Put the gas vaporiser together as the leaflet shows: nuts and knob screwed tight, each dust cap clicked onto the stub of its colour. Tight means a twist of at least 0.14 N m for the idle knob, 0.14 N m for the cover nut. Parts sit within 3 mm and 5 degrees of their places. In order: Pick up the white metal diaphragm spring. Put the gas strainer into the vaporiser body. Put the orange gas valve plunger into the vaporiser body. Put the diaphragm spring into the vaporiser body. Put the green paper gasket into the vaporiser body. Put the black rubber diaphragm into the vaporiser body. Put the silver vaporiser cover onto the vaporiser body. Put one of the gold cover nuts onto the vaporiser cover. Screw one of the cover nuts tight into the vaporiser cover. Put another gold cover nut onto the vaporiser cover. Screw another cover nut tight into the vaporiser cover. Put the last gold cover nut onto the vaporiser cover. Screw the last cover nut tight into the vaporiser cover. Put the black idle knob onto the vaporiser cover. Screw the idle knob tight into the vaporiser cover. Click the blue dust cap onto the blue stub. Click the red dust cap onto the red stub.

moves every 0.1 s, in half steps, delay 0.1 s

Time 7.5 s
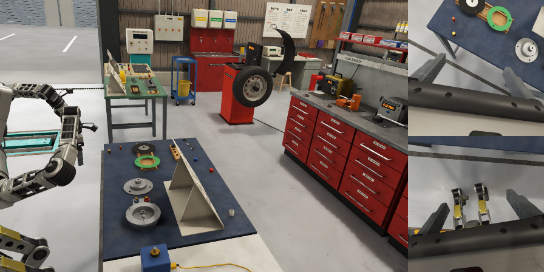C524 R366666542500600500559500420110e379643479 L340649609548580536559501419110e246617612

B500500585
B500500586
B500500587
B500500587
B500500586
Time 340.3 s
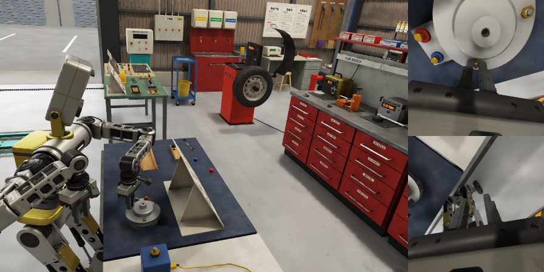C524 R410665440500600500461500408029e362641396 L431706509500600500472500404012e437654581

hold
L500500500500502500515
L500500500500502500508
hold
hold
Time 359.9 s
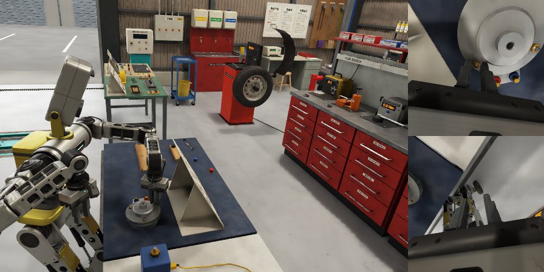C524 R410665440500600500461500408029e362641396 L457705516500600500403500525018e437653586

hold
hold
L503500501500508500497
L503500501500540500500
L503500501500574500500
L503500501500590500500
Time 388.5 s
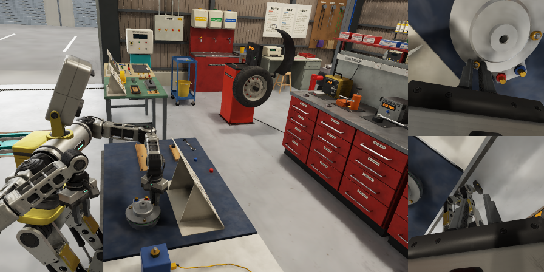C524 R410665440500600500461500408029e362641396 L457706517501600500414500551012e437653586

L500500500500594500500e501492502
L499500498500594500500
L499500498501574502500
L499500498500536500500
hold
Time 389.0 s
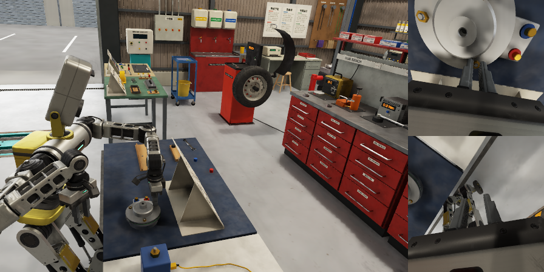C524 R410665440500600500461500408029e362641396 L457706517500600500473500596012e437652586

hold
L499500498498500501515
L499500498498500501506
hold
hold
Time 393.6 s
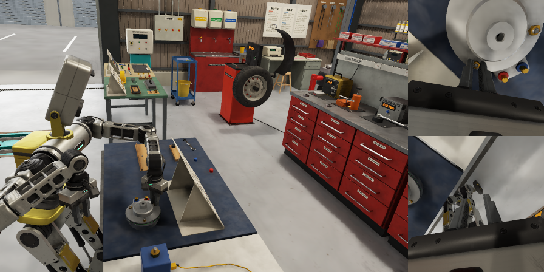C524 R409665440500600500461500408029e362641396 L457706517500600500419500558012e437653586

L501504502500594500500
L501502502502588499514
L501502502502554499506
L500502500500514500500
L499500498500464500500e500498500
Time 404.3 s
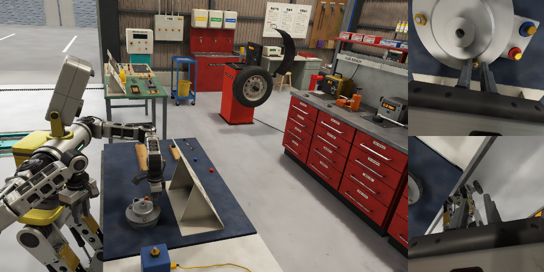C524 R409665440500600500461500408029e362641396 L457706517499600500474500597018e437652586

L500498500499462498500
L500498500500426500500
L500500500500408500500
L500500500500406500500e500500500
L500500500500406500500
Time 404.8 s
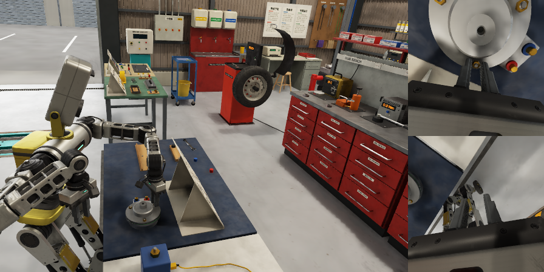C524 R410665440500600500461500408029e362641396 L457706516500600500434500575018e437653586

L502500499500412500500
L500502500500446500500
L500500500500480500500
hold
L500500500500500500491
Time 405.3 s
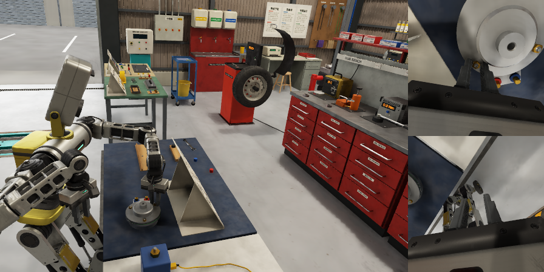C524 R410665440500600500461500408029e362641396 L457706516501600500403501525018e437653586

hold
hold
hold
L500500500500508500500
L502500499500540500500
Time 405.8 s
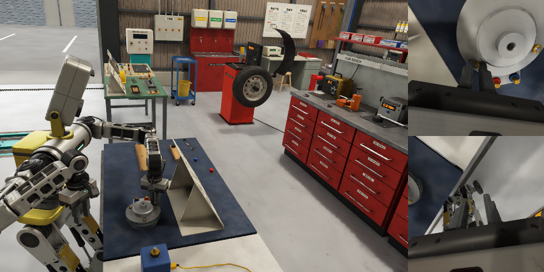C524 R409665440500600500461500408029e362641396 L457706516500600500403500526012e437653586

L502500499500574500500
L502502499500590500500
L502502499500594500500e501490502
L500502500500594500500
L500500500500588500506
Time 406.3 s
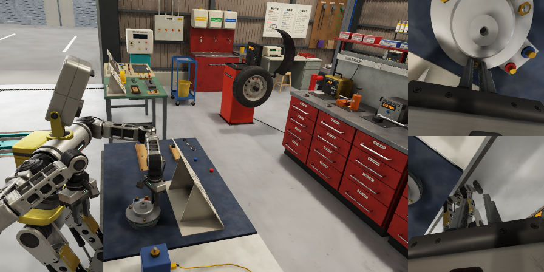C524 R409665440500600500461500408029e362641396 L457706517500600500443500582012e437652586

L500500500500556500500
L500500500500514500500
L500502500500464500500
L500502500500426500500
L500500500500410500500e500500500
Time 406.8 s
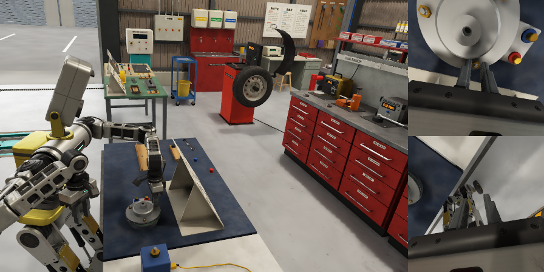C524 R410665440500600500461500408029e362641396 L457706517500600500456500590018e437652586

L500498500500406500500
L500498500500406500500
L498500501502412499500
L498500501502444499500
L500500500500480500500
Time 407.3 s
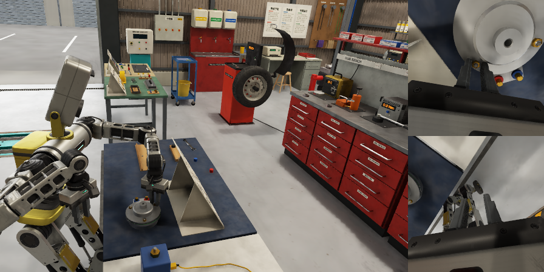C524 R410665440500600500461500408029e362641396 L457706517500600500404500529018e437653586

hold
L500500500500500500491
hold
hold
hold
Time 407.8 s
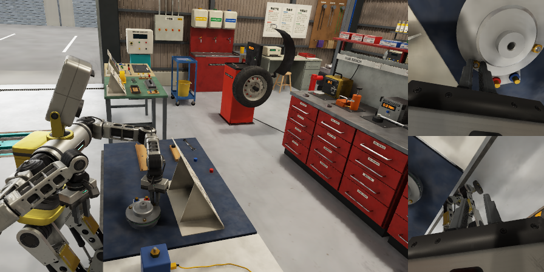C524 R410665440500600500461500408029e362641396 L457706517500600500403500525012e437654586

L500500500500508500500
L500502500500540500500
L500502500500574500500
L500502500500590500500e501490502
L500502500500592500500
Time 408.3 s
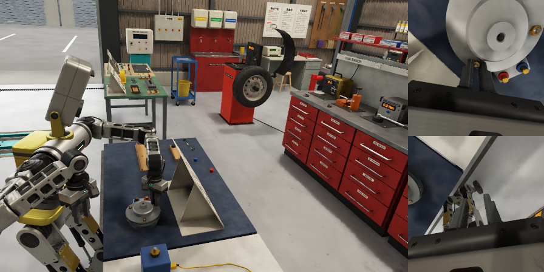C524 R410665440500600500461500408029e362641396 L457706517501600500419500558012e437653586

L501502502500594500500
L501502502501588502514
L501502502501554502506
L500500500500514500500
L500498500499464498500
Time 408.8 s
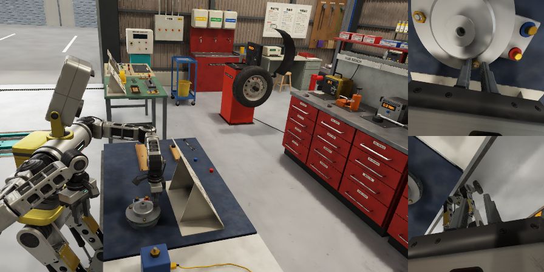C524 R410665440500600500461500408029e362641396 L457706517500600500473500596018e437652586

L499498498499426498500e500498500
L499500498500408500500
L500500500500406500500
L500500500500406500500
L500500500500412500500
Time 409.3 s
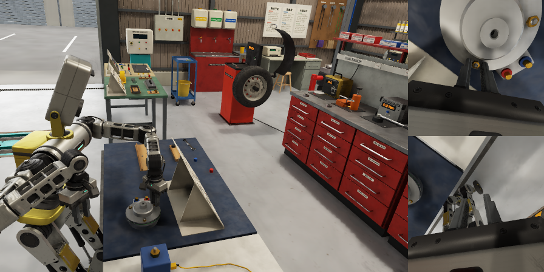C524 R410665440500600500461500408029e362641396 L457706517500600500417500556018e437653586

L500500500500446500500
L500500500500480500500
hold
L500500500500500500491
hold
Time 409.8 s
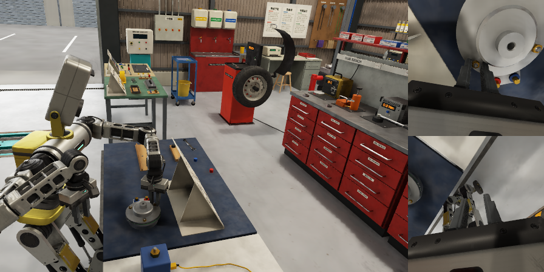C524 R410665440500600500461500408029e362641396 L457706517500600500403500525018e437654586

hold
hold
L500500500500508500500
L500500500500540500500e501490502
L500500500500574500500
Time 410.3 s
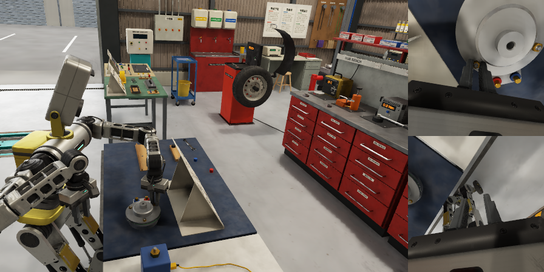C524 R410665440500600500461500408029e362641396 L457706517500600500405500531012e437654586

L498500501500590500500
L498500501500592500500
L498500501500594500500
L498500501500588500500
L498500501501556502500
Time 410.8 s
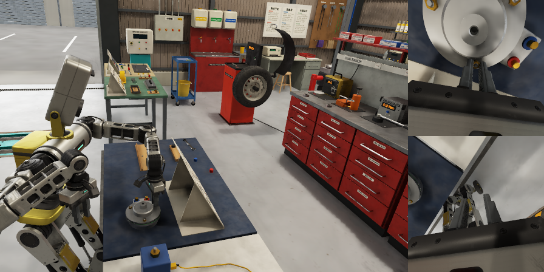C524 R410665440500600500461500408029e362641396 L457706517500600500458501591012e437652586

hold
hold
hold
L498500501500500500506
hold
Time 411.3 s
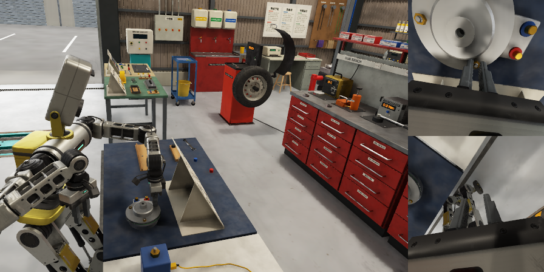C524 R410665440500600500461500408029e362641396 L457706517500600500474500597017e437652586

hold
L500500500500498500500
L500500500500478500500e501492502
L501500502500442500500
L501500502500416500500
L500500500500406500500
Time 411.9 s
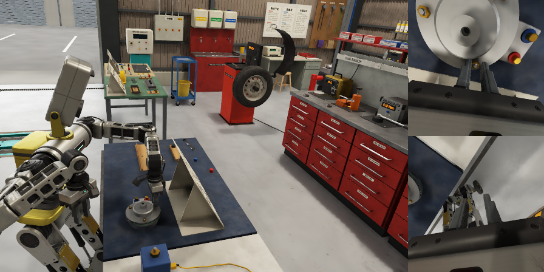C524 R409665440500600500461500408029e362641396 L457706517500600500456500590018e437652586

L500500500500406500500
L502498499500406500500
L500498500500426500500
L499500498500464500500
hold
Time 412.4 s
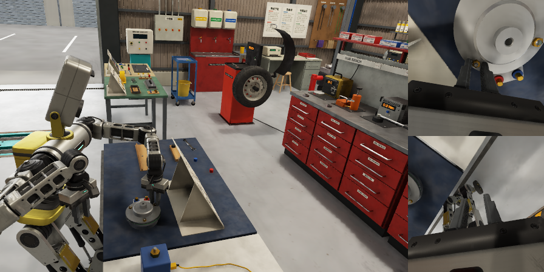C524 R410665440500600500461500408029e362641396 L457706517500600500404500529018e437654586

L500500500
L500500500500500500482
hold
hold
hold
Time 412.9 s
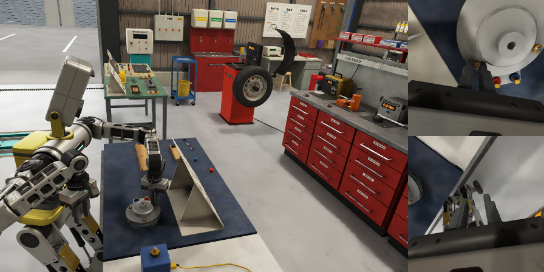C524 R410665440500600500461500408029e362641396 L457706517501600500403501525012e437654586

L500500500501512502500
L500502500501530502500e500492500
L500502500500542500500
L500502500500546500500
L500502500500546500500
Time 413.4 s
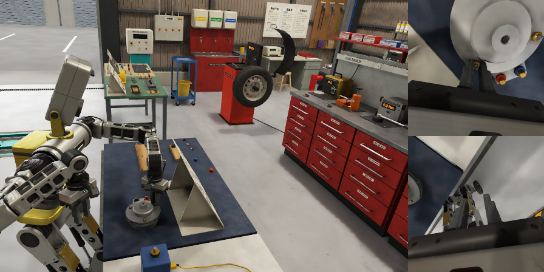C524 R410665440500600500461500408029e362641396 L457706517500600500411500546012e437653586

L500502500500546500500
L500502500500548500500
L500502500500548500500
L500502500500546500500
L500502500500546500500
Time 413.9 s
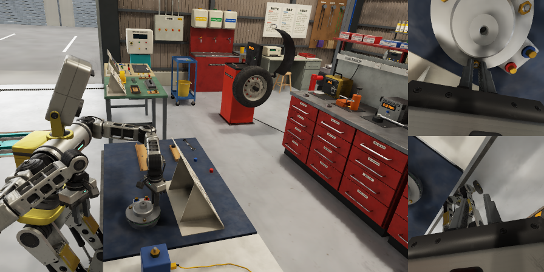C524 R409665440500600500461500408029e362641396 L457706517500600500440500580012e437653586

L500502500500546500500
L500502500500546500500
L500502500500536500500
L500502500500518500500
hold
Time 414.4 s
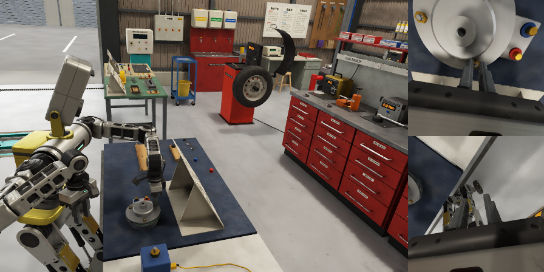C524 R410665440500600500461500408029e362641396 L457706517500600500473500596012e437652586

hold
L500502500500498500514
L500502500500498500506
L500500500500492500500
L500500500500460500500e501492502
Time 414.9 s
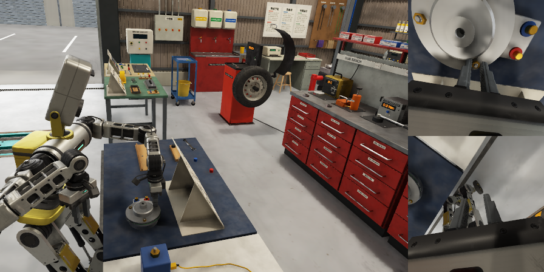C524 R410665440500600500461500408029e362641396 L457706517500600500473500596018e437653586

L500500500500426500500
L500498500500410500500
L499498498500406500500
L499498498500406500500
L500498500500414500500
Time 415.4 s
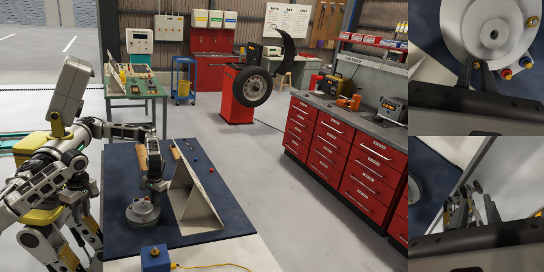C524 R410665440500600500461500408029e362641396 L457706516500600500417500555018e437653586

L500500500500446500500
L500500500500480500500
L500500500
L500500500500500500482
hold
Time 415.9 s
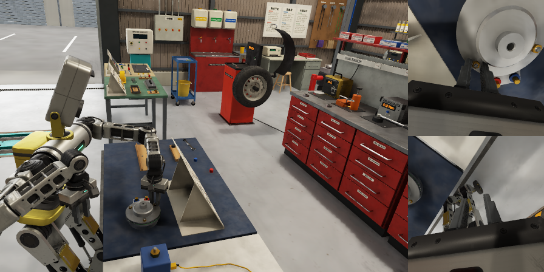C524 R410665440500600500461500408029e362641396 L457706516500600500403500525017e437654586

hold
hold
L500500500500504500500
L500500500500520500500
L500500500500536500500
L500500500500544500500
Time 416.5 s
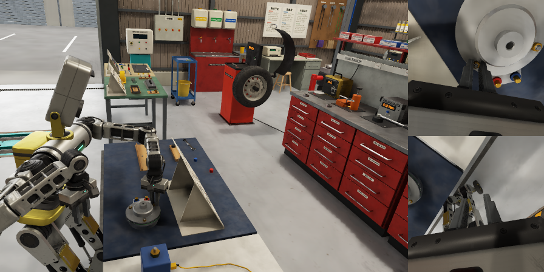C524 R410665440500600500461500408029e362641396 L457706516500600500405500531012e437654586

L500500500500546500500e501488502
L500502500500548500500
L500502500500548500500
L502502499500546500500
L502502499500546500500
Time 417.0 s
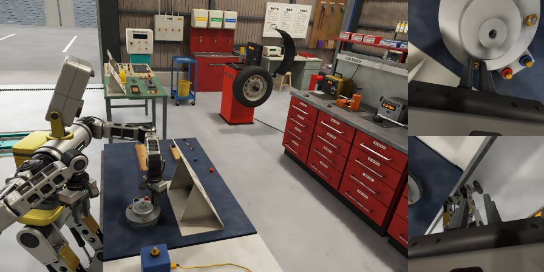C524 R409665440500600500461500408029e362641396 L457706516500600500427500568012e437652586

L502502499500546500500
L502500499500546500500
L502500499500546500500
L502500499500542500500
L502500499499526498500
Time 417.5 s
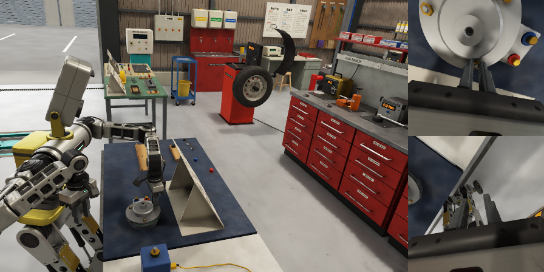C524 R409665440500600500461500408029e362641396 L457706517500600500462500593012e437652586

L502500499499510498500
hold
hold
L502500499500500500514
L502500499500500500506
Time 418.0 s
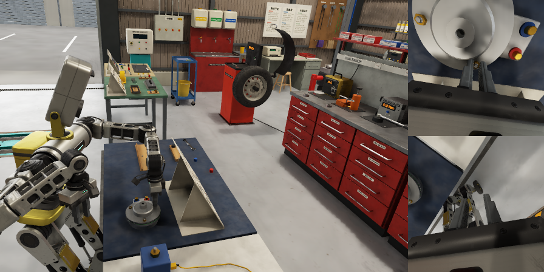C524 R409665440500600500461500408029e362641396 L457706517500600500474500596012e437652586

hold
hold
L500500500500492500500
L500500500500460500500
L500500500500426500500e500498500
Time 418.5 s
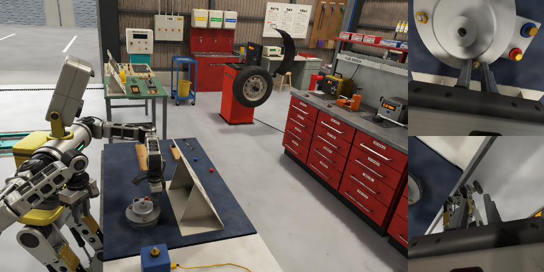C524 R410665440500600500461500408029e362641396 L457706516500600500468500595018e437652586

L500500500500410500500
L500500500500408500500
L500500500500406500500
L500498500500412500500
L498500501500444500500
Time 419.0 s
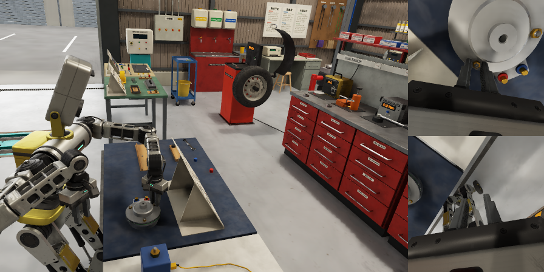C524 R410665440500600500461500408029e362641396 L457706516500600500409500541018e437653586

hold
L500500500
L500500500500500500482
hold
L500500500
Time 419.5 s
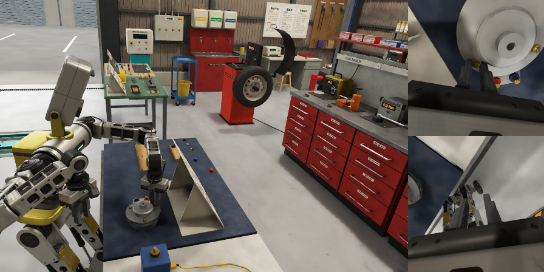C524 R410665440500600500461500408029e362641396 L457706516500600500403500525012e437654586

hold
L500500500500504500500
L500500500500520500500
L500500500500538500500
L500502500500546500500e502488499
L502502499500548500500
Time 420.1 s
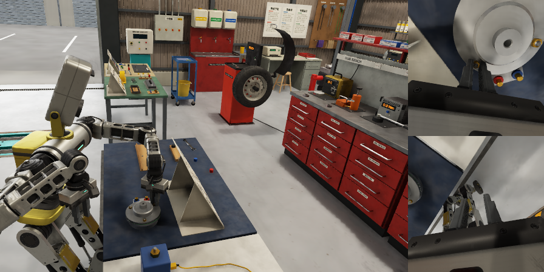C524 R410665440500600500461500408029e362641396 L457706516500600500408500538012e437654586

L500500500500548500500
L500500500500546500500
L500500500500496500500
hold
hold
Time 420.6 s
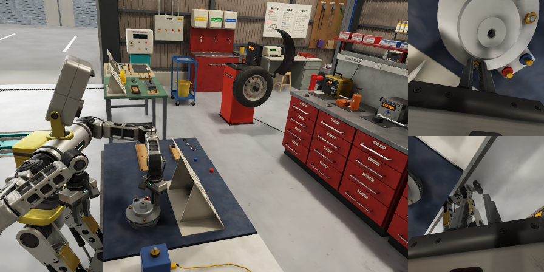C524 R410665440500600500461500408029e362641396 L457706517500600500422500563012e437652586

hold
hold
L500500500500502500500
L500500500500506500500
L500500500500508500500
L500502500500510500500
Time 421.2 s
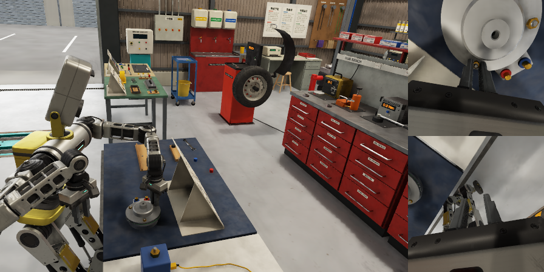C524 R410665440500600500461500408029e362641396 L457706517500600500421500561012e437652586

L500502500500512500500
L500502500500512500500
hold
hold
L500502500500504500514
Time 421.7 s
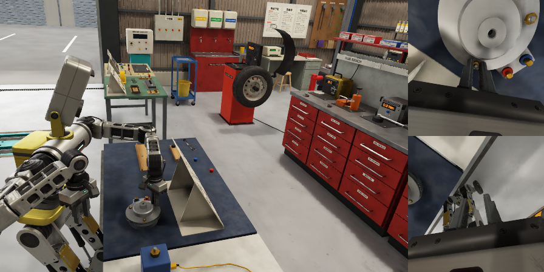C524 R410665440500600500461500408029e362641396 L457706517500600500425500566012e437652586

L500502500500502500508
hold
hold
L500498500
L499492498
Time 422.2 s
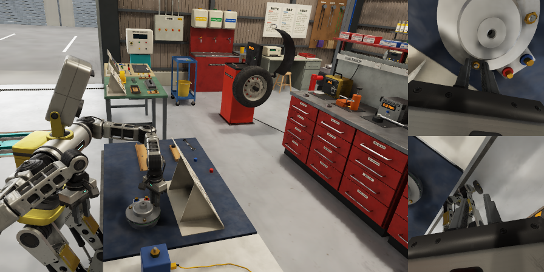C524 R410665440500600500461500408029e362641396 L457706517500600500426500567020e437653586

L499484498
L500476500
L498472501
L498470501
L500472500
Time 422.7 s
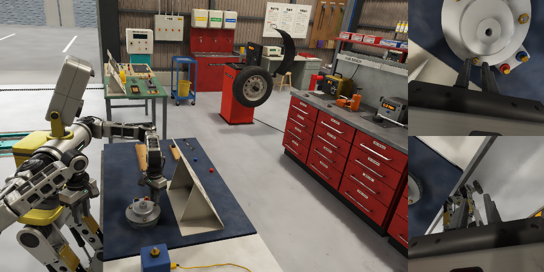C524 R410665440500600500461500408029e362641396 L456701516500600500426500567020e437650586

L503476501
L503484501
L502492499
hold
L500500500
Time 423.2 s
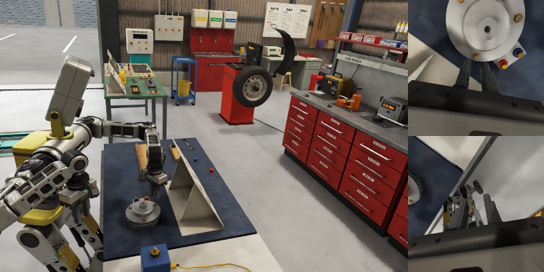C524 R410665440500600500461500408029e362641396 L457696516500600500426500567020e437648586

hold
L499498503500500500525
L491490513
L481480530
L471470546500498500500e495480552
L463468556500492500500
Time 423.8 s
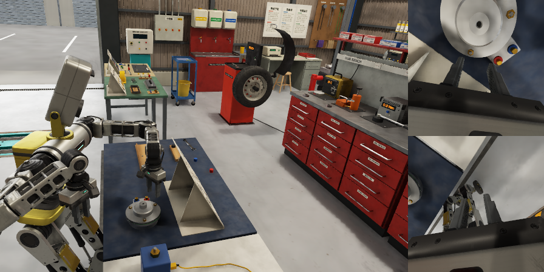C524 R410665440500600500461500408029e362641396 L454693521500600500426500567045e437647589

L462478562500482500500
L465490564501472502500
L468498570501466502500
L469500572501466502500
L471498571500466500500
